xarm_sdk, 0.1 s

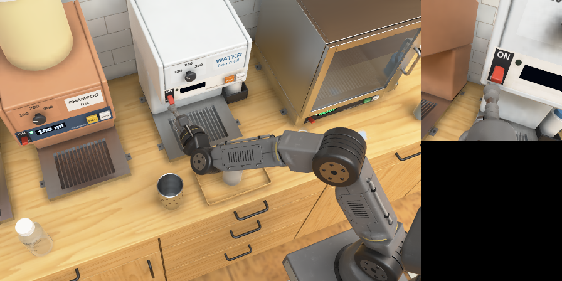R 625 363 279, 99 17 0, 15 -87 47, 40. Base. Camera -71 570 1319, 46 -22 -86, -37 -93 4
arm.set_servo_cartesian([625.3, 362.8, 278.5, 90.3, -62.0, 99.5])
arm.set_gripper_position(850)
base.move(0.0, 0.0, 0.0)

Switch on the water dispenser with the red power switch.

arm.set_servo_cartesian([625.3, 362.8, 282.5, 90.3, -62.0, 99.6])
base.move(0.0, -0.2, 0.0)
